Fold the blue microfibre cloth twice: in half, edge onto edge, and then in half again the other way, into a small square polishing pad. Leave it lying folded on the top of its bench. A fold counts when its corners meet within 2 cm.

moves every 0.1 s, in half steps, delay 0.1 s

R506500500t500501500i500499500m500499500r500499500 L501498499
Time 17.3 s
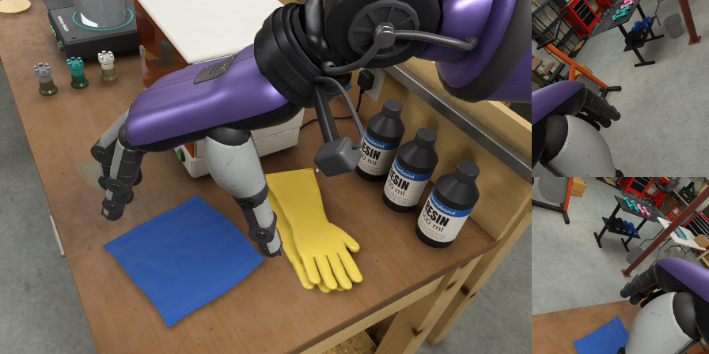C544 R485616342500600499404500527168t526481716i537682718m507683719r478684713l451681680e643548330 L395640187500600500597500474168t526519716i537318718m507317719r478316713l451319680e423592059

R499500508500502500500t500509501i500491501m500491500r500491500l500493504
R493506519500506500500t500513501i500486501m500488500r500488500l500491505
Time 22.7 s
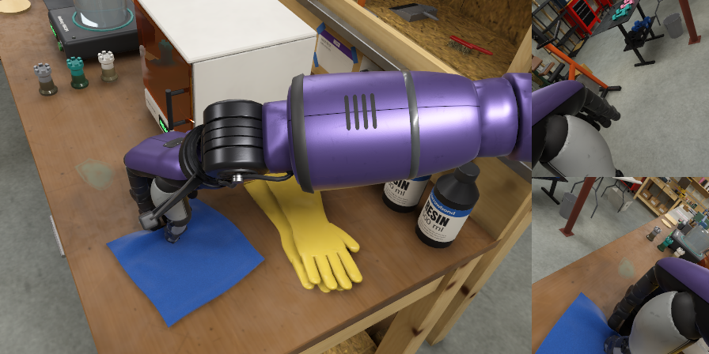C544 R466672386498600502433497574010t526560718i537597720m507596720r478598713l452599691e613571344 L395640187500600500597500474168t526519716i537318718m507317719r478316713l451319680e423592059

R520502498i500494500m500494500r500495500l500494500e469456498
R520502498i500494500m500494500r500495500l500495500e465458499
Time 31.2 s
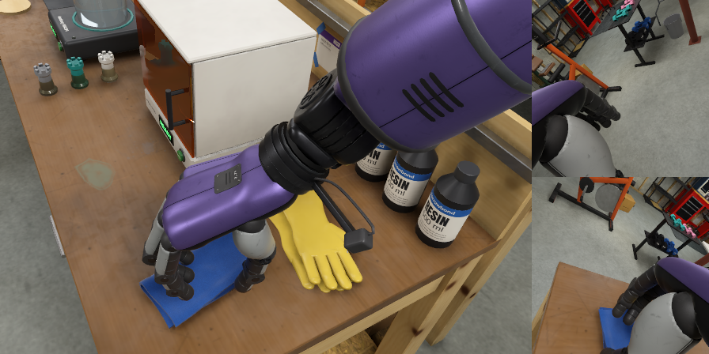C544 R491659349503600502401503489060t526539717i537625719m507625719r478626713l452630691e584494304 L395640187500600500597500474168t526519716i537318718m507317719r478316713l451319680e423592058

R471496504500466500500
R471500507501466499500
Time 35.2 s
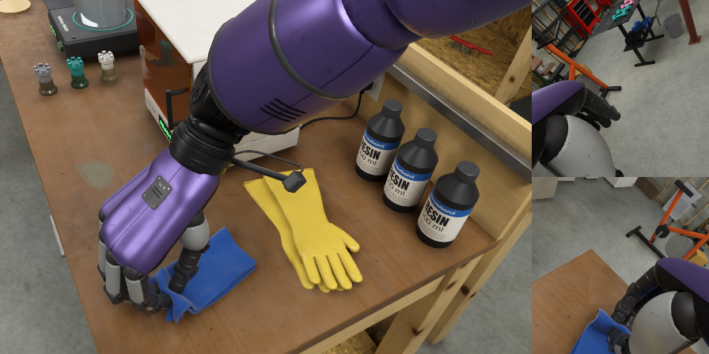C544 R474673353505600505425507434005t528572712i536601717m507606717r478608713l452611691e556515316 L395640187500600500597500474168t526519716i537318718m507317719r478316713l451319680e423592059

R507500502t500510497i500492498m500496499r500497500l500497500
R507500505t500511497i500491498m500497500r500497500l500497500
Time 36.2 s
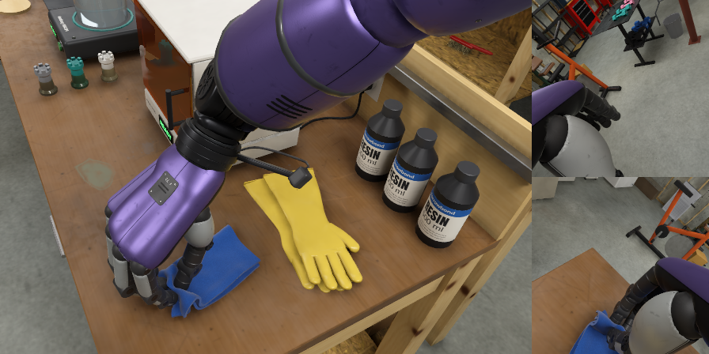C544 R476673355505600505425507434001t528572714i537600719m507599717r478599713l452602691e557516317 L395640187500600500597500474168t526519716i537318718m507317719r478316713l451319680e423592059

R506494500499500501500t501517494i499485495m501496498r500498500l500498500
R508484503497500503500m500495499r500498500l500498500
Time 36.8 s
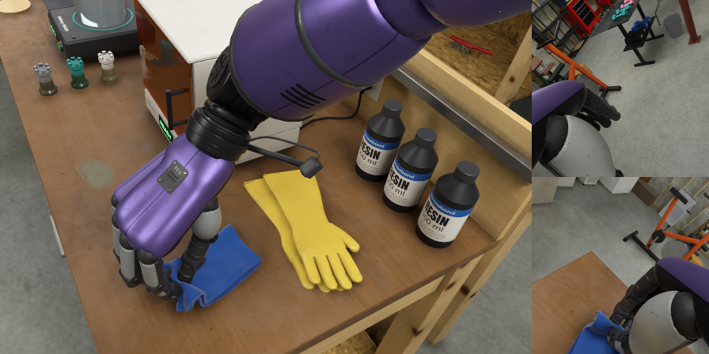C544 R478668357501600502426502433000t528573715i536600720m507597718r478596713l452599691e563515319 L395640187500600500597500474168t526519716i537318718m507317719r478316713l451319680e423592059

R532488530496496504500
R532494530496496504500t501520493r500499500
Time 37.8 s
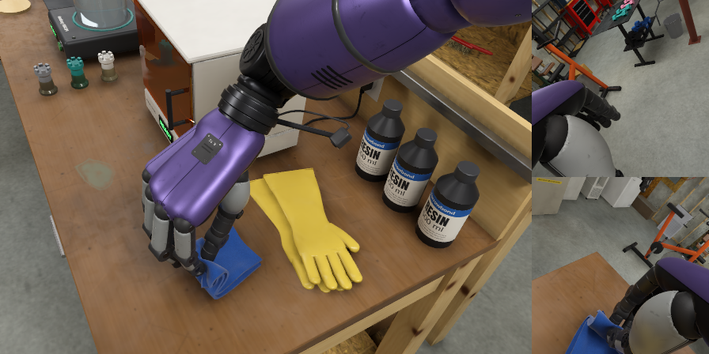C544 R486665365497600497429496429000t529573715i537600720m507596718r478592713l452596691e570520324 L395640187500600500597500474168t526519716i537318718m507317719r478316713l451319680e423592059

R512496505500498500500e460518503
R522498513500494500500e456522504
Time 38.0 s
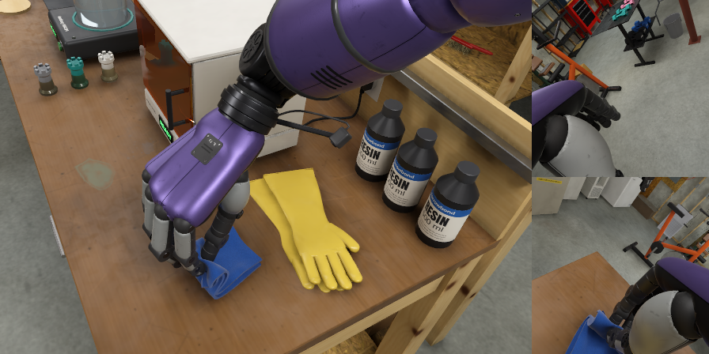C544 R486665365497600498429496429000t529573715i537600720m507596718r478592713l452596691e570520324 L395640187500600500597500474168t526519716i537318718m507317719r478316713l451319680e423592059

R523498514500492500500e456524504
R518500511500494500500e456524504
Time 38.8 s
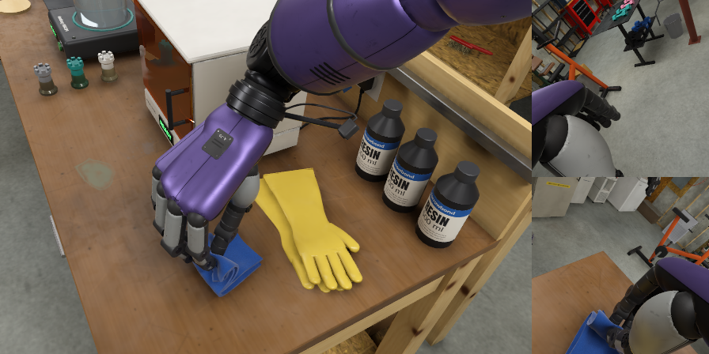C544 R490665368497600497433496426000t529573715i537600720m507596718r478592713l452596691e566520323 L395640187500600500597500474168t526519716i537318718m507317719r478316713l451319680e423592059

Rt500516494i499485495m500497498r499503500l500503501
Rt499496499i500501498m500510500r499513501l499513501
Rt498474502i500516500m500515500r500526501l499525501
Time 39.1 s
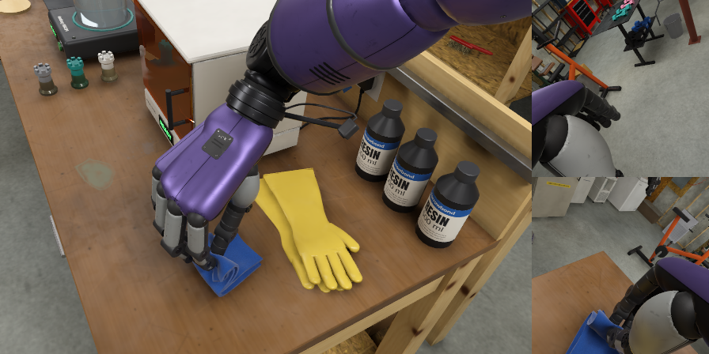C544 R490665368497600497433496426000t529573715i537600720m507596718r478593713l452596691e566520323 L395640187500600500597500474168t526519716i537318718m507317719r478316713l451319680e423592059

Rt497466503i500526500m500523501r501521500l500525500
Rt498470502i500522500m500518501r501512499l501513499
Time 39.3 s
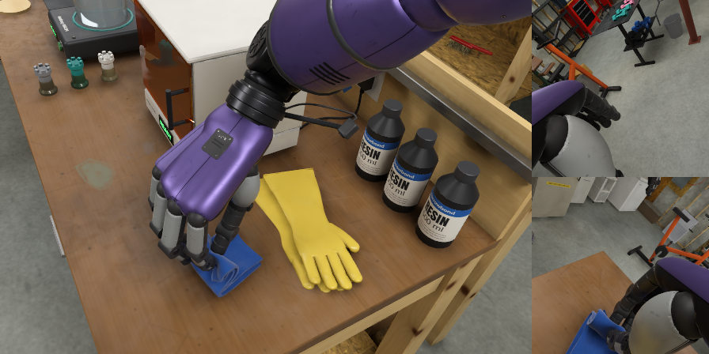C544 R490665368497600497433496426012t528566715i537604719m507605718r478606714l451610692e566520323 L395640187500600500597500474168t526519716i537318718m507317719r478316713l451319680e423592059

Rt499487501m500514501r500510499l501510499
Rt500498500i500501500
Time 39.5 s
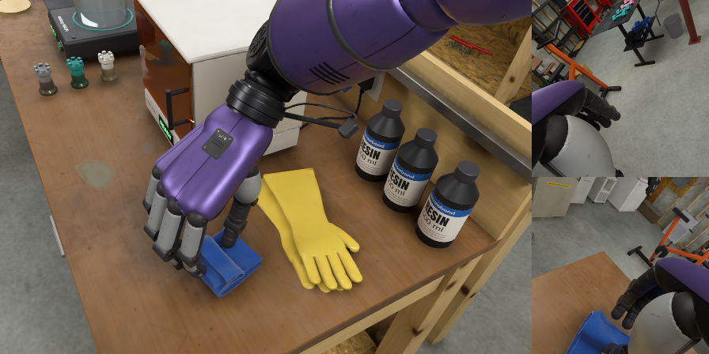C544 R490665368497600497433496426054t526541718i537624720m507619719r479618713l451623692e566520323 L395640187500600500597500474168t526519716i537318718m507317719r478316713l451319680e423592059

hold
Rr500502500
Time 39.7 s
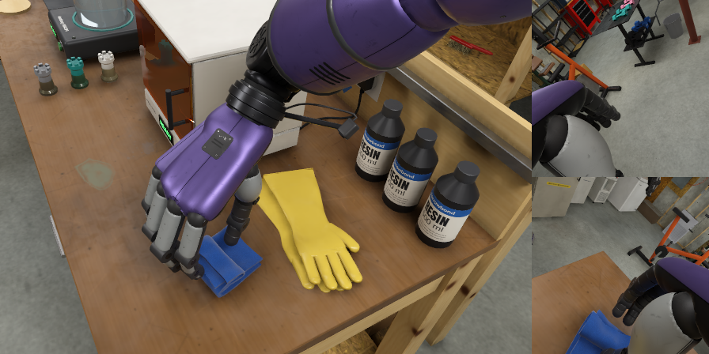C544 R490665368497600497433496426061t526538718i537625719m507625719r478625713l452629691e566520323 L395640187500600500597500474168t526519716i537318718m507317719r478316713l451319680e423592059

hold
R503498500
R503500500
R507502502
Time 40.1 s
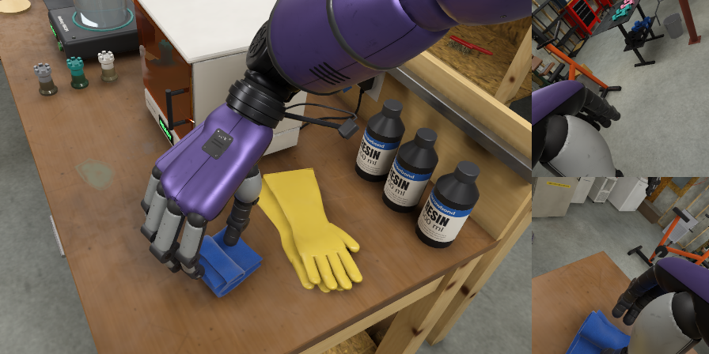C544 R490665368497600497433496426060t526539718i537625720m507626719r478626713l452629691e566520323 L395640187500600500597500474168t526519716i537318718m507317719r478316713l451319680e423592059

R510502505
R520500514
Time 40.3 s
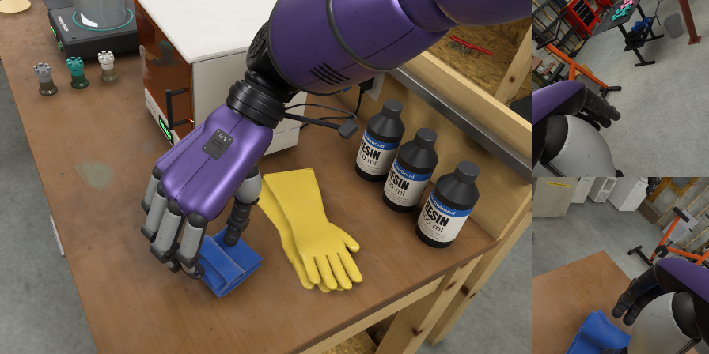C544 R490666368498600497433496426060t526539718i537625720m507626719r478626713l452629691e566521324 L395640187500600500597500474168t526519716i537318718m507317719r478316713l451319680e423592059

R532498525
R545498535m500499500
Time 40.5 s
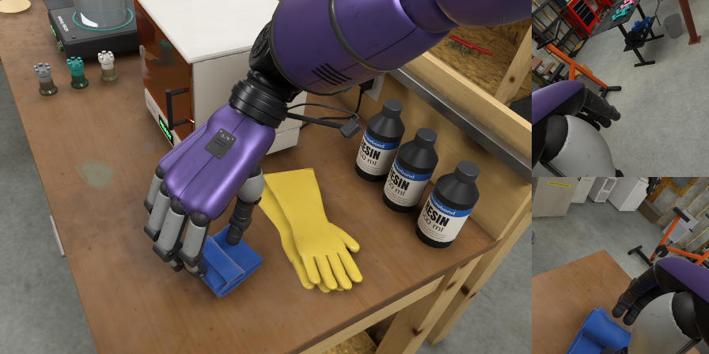C544 R492666370497600497433496426060t526539718i537625720m507626719r478626713l452629691e568522325 L395640187500600500597500474168t526519716i537318718m507317719r478316713l451319680e423592059

R551498543e472532514
R551494543e460530509
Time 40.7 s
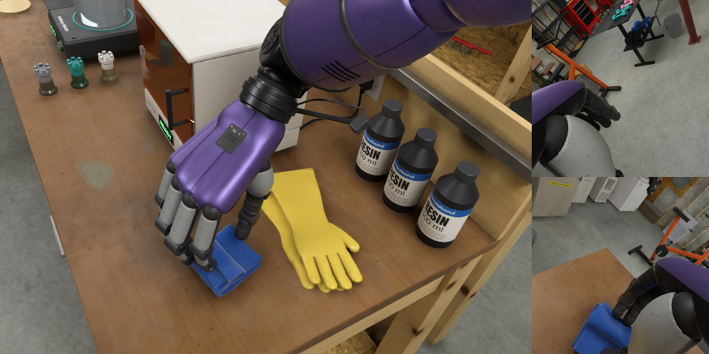C544 R497666375497600497433496426060t526539718i537625720m507625719r478626713l452629691e569523326 L395640187500600500597500474168t526519716i537318718m507317719r478316713l451319680e423592059

R549488540e468528509
R537470536
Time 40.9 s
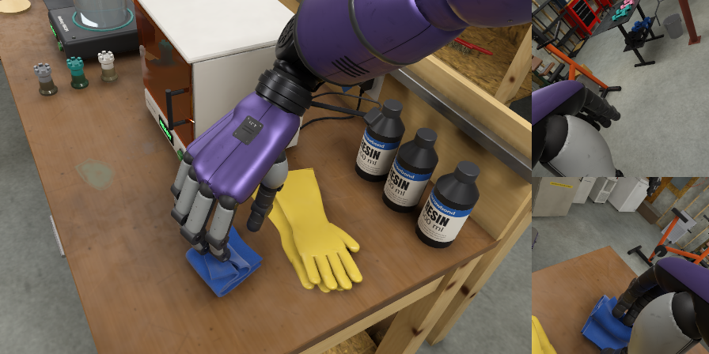C544 R501665378496600497433495426059t526539718i537625720m507625719r478626713l452629691e569524326 L395640187500600500597500474168t526519716i537318718m507317719r478316713l451319680e423592059

R522440537
R502418536
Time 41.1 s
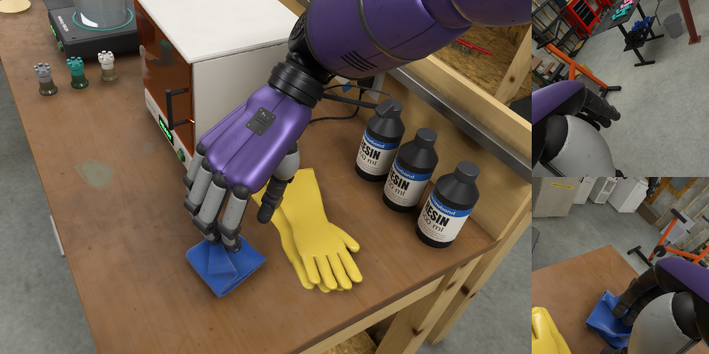C544 R505663382496600497433495426059t526539718i537625720m507625719r478626713l452629691e570525327 L395640187500600500597500474168t526519716i537318718m507317719r478316713l451319680e423592059

R485410532
R474422528
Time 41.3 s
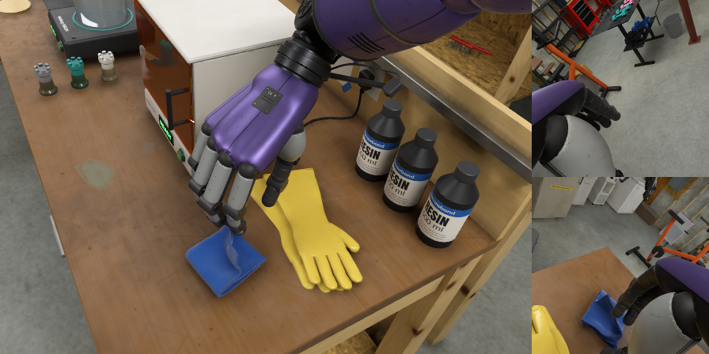C544 R505652387496600497433495426059t526539718i537625720m507625719r478626713l452629691e571523326 L395640187500600500597500474168t526519716i537318718m507317719r478316713l451319680e423592059

R466434522
R466448516
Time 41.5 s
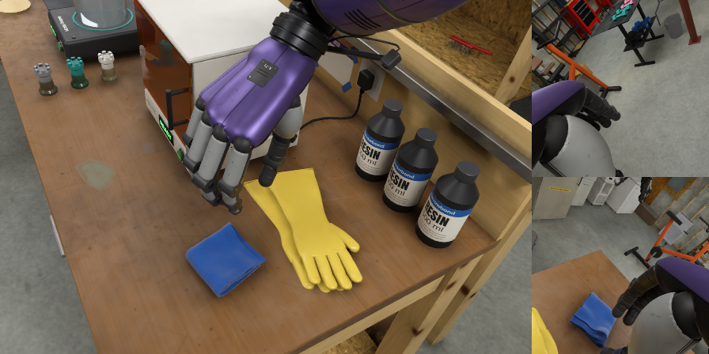C544 R503646390496600497433495426059t526539718i537625720m507625719r478626713l452629691e570523326 L395640187500600500597500474168t526519716i537318718m507317719r478316713l451319680e423592059

R470460511
R480476504
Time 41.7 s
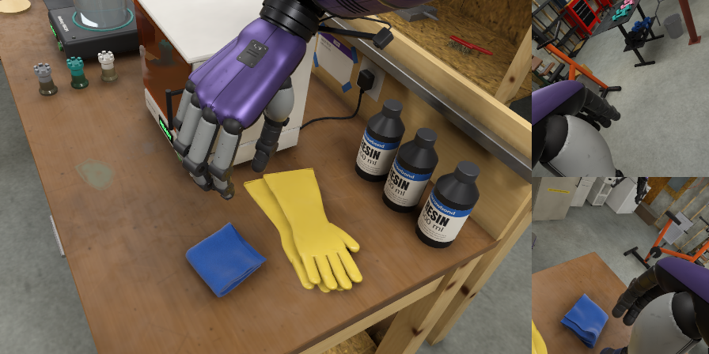C544 R499641392497600497433496426059t526539718i537625720m507625719r478626713l452629691e567523326 L395640187500600500597500474168t526519716i537318718m507317719r478316713l451319680e423592059

R492490499
R499496499
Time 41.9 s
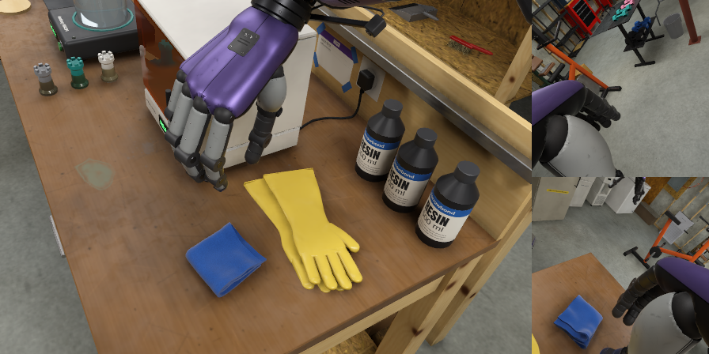C544 R497638393498600497433496426059t526539718i537625720m507625719r478626713l452629691e565524325 L395640187500600500597500474168t526519716i537318718m507317719r478316713l451319680e423592059

hold
hold
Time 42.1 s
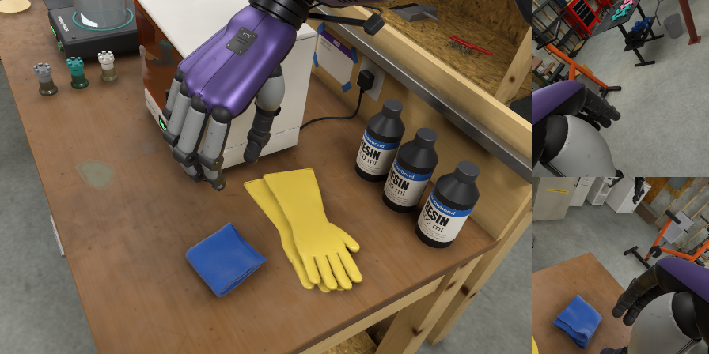C544 R496638393498600497433496426059t526539718i537625720m507625719r478626713l452629691e565524325 L395640187500600500597500474168t526519716i537318718m507317719r478316713l451319680e423592059

R503498497
hold
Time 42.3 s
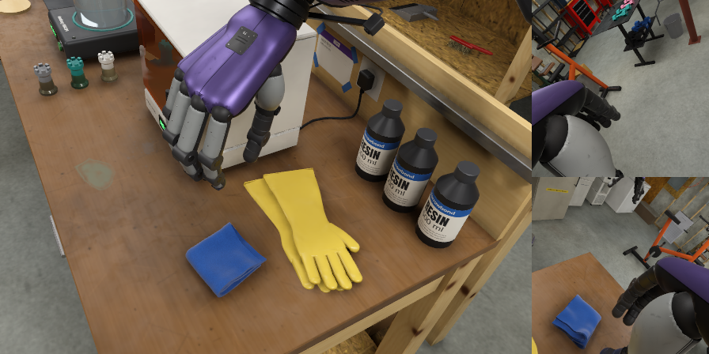C544 R496638393498600497433496426059t526539718i537625720m507625719r478626713l452629691e565524325 L395640187500600500597500474168t526519716i537318718m507317719r478316713l451319680e423592059

hold
hold
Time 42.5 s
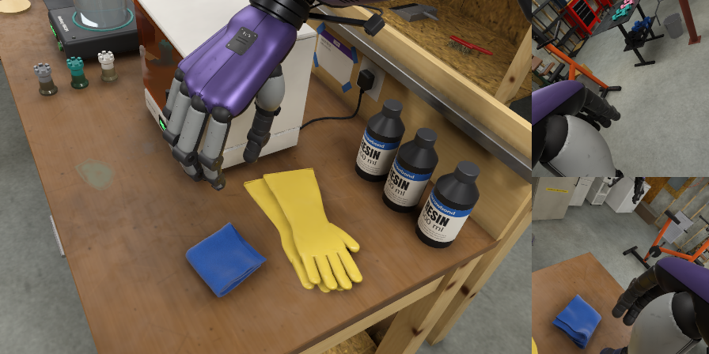C544 R496638393497600497433496426059t526539718i537625720m507625719r478626713l452629691e565524325 L395640187500600500597500474168t526519716i537318718m507317719r478316713l451319680e423592059

hold
hold
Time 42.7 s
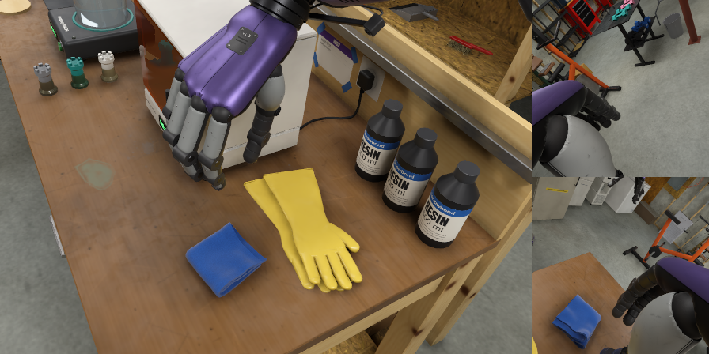C544 R496638393497600497433496426059t526539718i537625720m507625719r478626713l452629691e565524325 L395640187500600500597500474168t526519716i537318718m507317719r478316713l451319680e423592059

hold
hold
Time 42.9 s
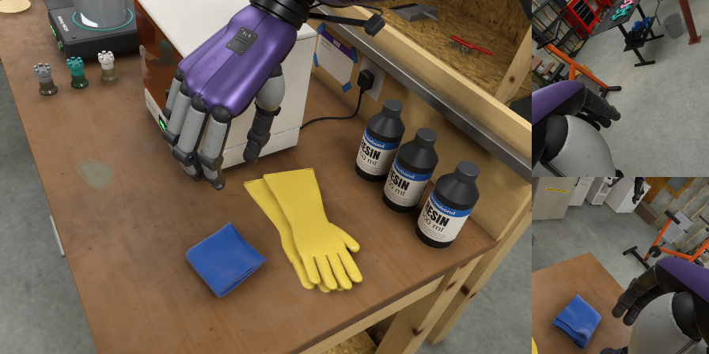C544 R496638393497600497433496426059t526539718i537625720m507625719r478626713l452629691e565524325 L395640187500600500597500474168t526519716i537318718m507317719r478316713l451319680e423592059

done
